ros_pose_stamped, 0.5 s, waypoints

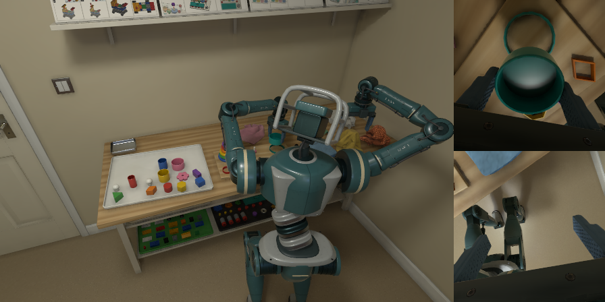R 285 -304 289, 0 0 -100, 0 -100 0, 110. L 469 13 120, -1 0 -100, -75 -66 0, 79. Base. Camera -743 277 909, 81 1 -59, 0 -100 -1
right_pose: {position: {x: 0.2853, y: -0.3035, z: 0.2890}, orientation: {x: 1.000, y: -0.001, z: 0.000, w: 0.001}}
right_gripper: {position: 0.1100}
left_pose: {position: {x: 0.4695, y: 0.0133, z: 0.1199}, orientation: {x: -0.912, y: 0.410, z: 0.004, w: 0.000}}
left_gripper: {position: 0.0789}
base: {forward: 0.0000, left: 0.0000, turn_left: 0.000}

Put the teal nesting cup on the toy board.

right_pose: {position: {x: 0.2853, y: -0.3035, z: 0.2890}, orientation: {x: 1.000, y: -0.001, z: 0.000, w: 0.000}}
left_pose: {position: {x: 0.4977, y: -0.0032, z: 0.0834}, orientation: {x: -0.912, y: 0.410, z: 0.000, w: 0.001}}
left_gripper: {position: 0.0740}
base: {forward: 0.0000, left: 0.0002, turn_left: 0.000}
